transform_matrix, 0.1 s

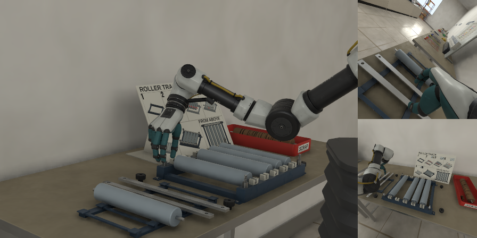R 557 -293 127, 2 4 -100, 39 92 4, 50, tips 15 14 124, 23 79 125, 6 79 125, -10 40 66, -21 39 60. Base. Camera 378 1199 532, 10 -98 -19, -99 -11 5
matrix: -0.919 0.395 0.015 0.557 0.395 0.918 0.041 -0.293 0.002 0.043 -0.999 0.127; gripper: 0.050; thumb: 0.015 0.014 0.124; index: 0.023 0.079 0.125; middle: 0.006 0.079 0.125; ring: -0.010 0.040 0.066; little: -0.021 0.039 0.060
base: 0.000 0.000 0.000

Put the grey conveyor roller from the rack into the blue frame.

matrix: -0.912 0.411 0.015 0.563 0.411 0.911 0.042 -0.276 0.004 0.044 -0.999 0.126; gripper: 0.058; thumb: 0.015 0.010 0.124; index: 0.024 0.084 0.125; middle: 0.006 0.084 0.125
